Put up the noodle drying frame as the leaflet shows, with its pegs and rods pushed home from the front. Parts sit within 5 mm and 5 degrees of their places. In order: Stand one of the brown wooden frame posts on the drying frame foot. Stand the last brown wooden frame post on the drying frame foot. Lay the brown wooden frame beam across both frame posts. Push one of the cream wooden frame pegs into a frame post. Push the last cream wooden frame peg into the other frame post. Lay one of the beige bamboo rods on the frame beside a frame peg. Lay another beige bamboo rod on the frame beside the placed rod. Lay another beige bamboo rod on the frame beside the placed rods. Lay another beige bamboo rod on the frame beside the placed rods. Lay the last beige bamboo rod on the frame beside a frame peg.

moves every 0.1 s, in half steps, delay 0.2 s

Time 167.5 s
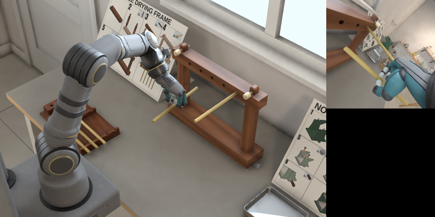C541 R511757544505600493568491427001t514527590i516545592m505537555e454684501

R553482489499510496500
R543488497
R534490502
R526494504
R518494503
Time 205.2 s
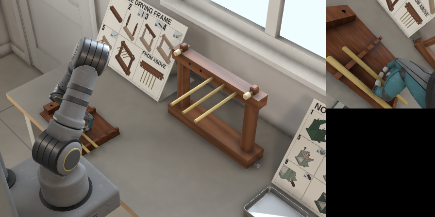C541 R426812573474594478576534556001t515527590i516545592m506536557e452698528

R502492500
R502484500
R502478500
R502476498
R502478498
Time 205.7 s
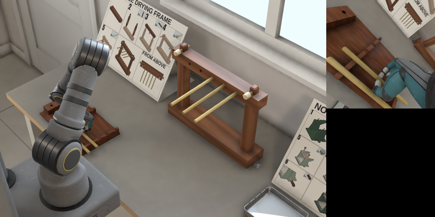C541 R426810573474594478576534556001t515527591i516545592m506536555e452697527

R500480500i501496498m500501499
R500486500
hold
hold
R502498498
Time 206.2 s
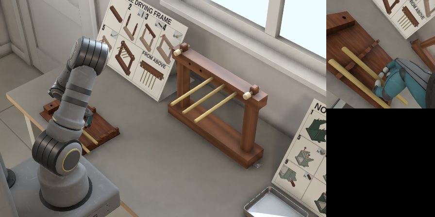C541 R426807573474594478576534556002t515527591i516545592m506537554e451695525

hold
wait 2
R502496498
R502490498
R502482498500502500500
R506474499500504500500
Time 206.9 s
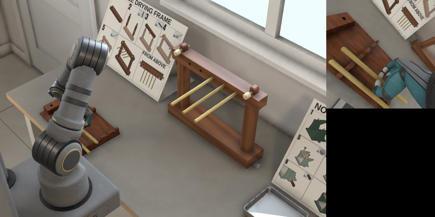C541 R426806573474594478576534556002t515527591i516545592m506537554e451694524

R512466500498510498500
R520462499499516496500
R529460497499522492500
R536458494500528490500
R540460493500532490500
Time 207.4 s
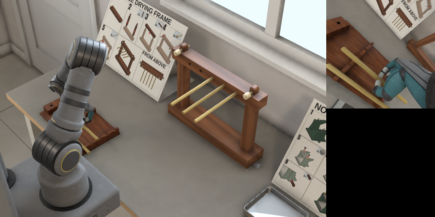C541 R428800573475595480580532550002t515527591i516545592m506537554e451691520

R542460491498536489500
R544460493498536489500
R544460493498536487500
R543460495500536488500
R545460496500536488500
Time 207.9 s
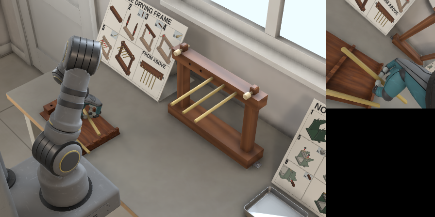C541 R437792571478596485592526529002t514527591i516545592m506537554e448687515

R543460495498536487500
R544462493498534487500
R542462493498534487500
R544462493500536488500
R541462495500536488500
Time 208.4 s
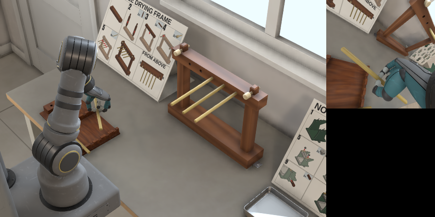C541 R445784570483598489598518505002t514527591i516545592m506537554e446685512

R541464495500536490500
R541464495498536489500
R546464494498536487500
R550464492498536487500
R554462491498534487500
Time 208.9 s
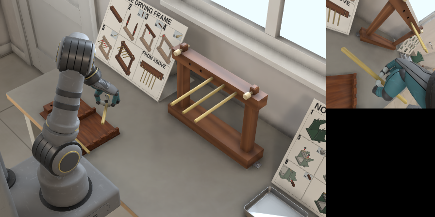C541 R454777570488599493597510480002t514527591i516545592m506537554e446684511

R563462487500534488500
R572462484500536488500
R579462479500536488500
R583460476498536487500
R586458474498536487500
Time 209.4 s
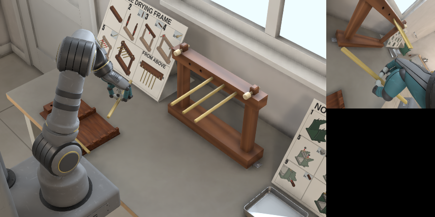C541 R466769567495600494590502456002t514527591i516545592m506537554e447684510

R588458474498536487500
R587460478500536488500
R587462478500536488500
R585462478500534490500
R585462478498534489500
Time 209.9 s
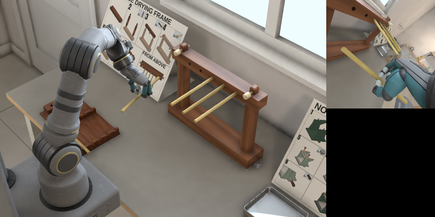C541 R484761562502600494576495435002t514527591i516545592m506537554e449685509

R580466481498528489500
R573472486499524492500
R562478492499516494500
R551484497501510496500
R540488501
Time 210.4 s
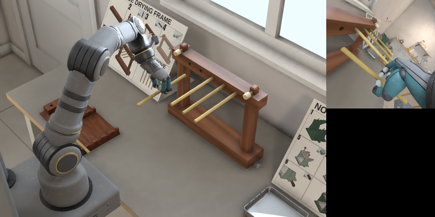C541 R500754559506600493561490422002t514527591i516545592m506537554e454687510

R534492504500502498500
R523494506
R515496505
R510498502
hold
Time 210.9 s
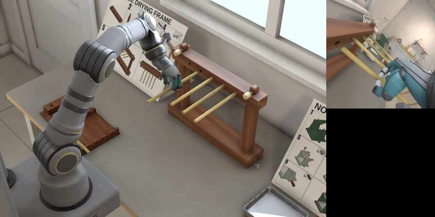C541 R506753560507599492559490420002t514527591i516545592m506537554e457689512

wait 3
R502498500
R504498503
R507500505
R511500506
R511500506t501505498
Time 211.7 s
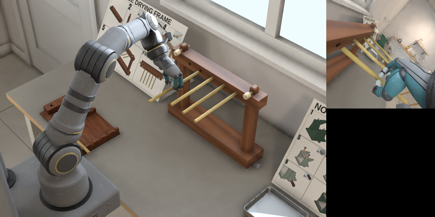C541 R507753560508599492559489420002t514527591i516545592m506537554e457690512

hold
R504500503
hold
R502500500
hold
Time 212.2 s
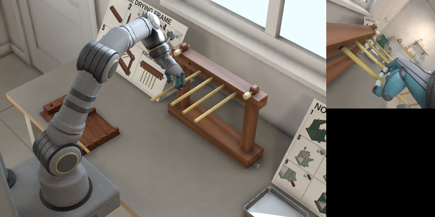C541 R508753561508599492559489420001t515527590i516545592m506537554e458691513

hold
R502500500
R500500502
hold
R500500502
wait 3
R502500500
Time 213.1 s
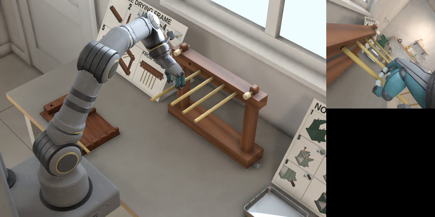C541 R508753562508599492559489420001t515527590i516545592m506537554e458691514

R504500501
hold
R506498501
R506498503
R506498503
R505500505
R505500505
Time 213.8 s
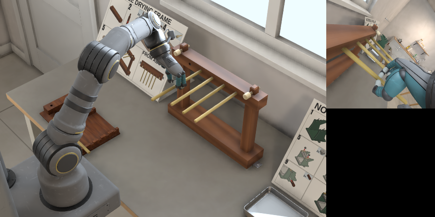C541 R509753562507599492559489420001t515527590i516545592m506537554e459692514

hold
R506498503
hold
hold
hold
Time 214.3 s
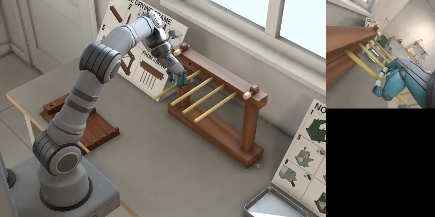C541 R510753563507599492559489420001t515527590i516545592m506537554e460692515

hold
R504500501
R506500503
R509500506
R511500508
R512500510
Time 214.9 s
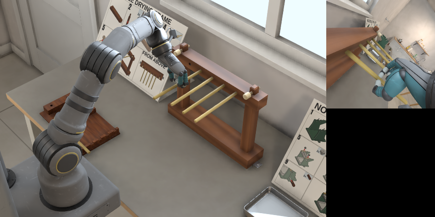C541 R511753564508599492559489420001t515527590i516545592m506537554e460693515

R514500511
R514500511
R514498511
R513498508
R513500508
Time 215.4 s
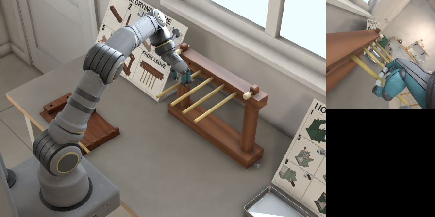C541 R513753566507599492559489420001t515527590i516545592m506537554e462695518

hold
R508500503
R506500503
hold
R504500501
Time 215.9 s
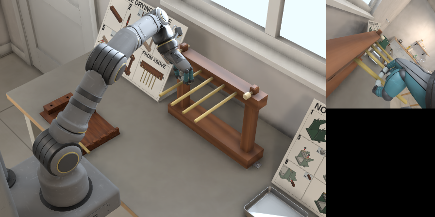C541 R515753567507599492559489420001t515527590i516545592m506537554e462697519

hold
hold
hold
Rt501503499i500497499
Rt500501500i500499500
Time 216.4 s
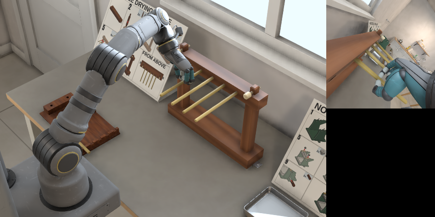C541 R515753567508599492559489420001t515527590i516545592m506537554e463697519

Rt500499500i500501500
Rt500499500
Rt500498499i500502499
Rt500497500i500502500
Rt500494500i500507500m500500501
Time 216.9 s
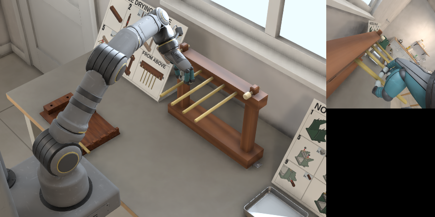C541 R515753567508599492559489420004t514525591i516546592m506537554e463697519

Rt500496500i499509499m500499505
Rt500499500i499507499m500500505
Rt500502500m500500505
Rm500500504
hold
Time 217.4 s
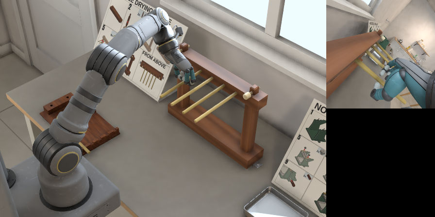C541 R515753567508599492559489420012t514521590i515555591m506537559e463697519

Rt500501500
Rm500500501
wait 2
R500492500
R502486500
R502474498
R502468498
R501466496
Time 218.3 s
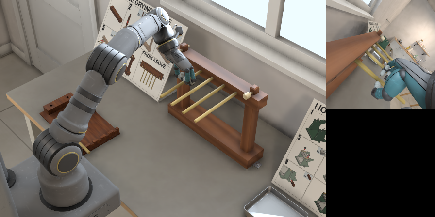C541 R515752567507599492559489420011t514523591i515556591m506536562e462697519

R500472498
hold
hold
hold
R500498498
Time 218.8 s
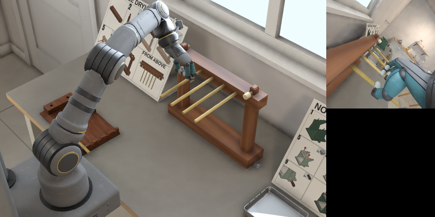C541 R515747567507599492559489420011t514523591i515556591m506536562e462696519

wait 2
R493498503500496502500
R483498507500492502500
R465496512501484504500
R451498516501478508500
R438502516500470510500
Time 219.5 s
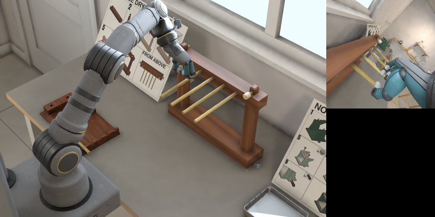C541 R513746568507599493562490423011t514523591i515556591m506536562e461695518

R429508514500464512500
R425518509502460514500
R424528503502458514500
R427536500502458514500
R427538498502458514500
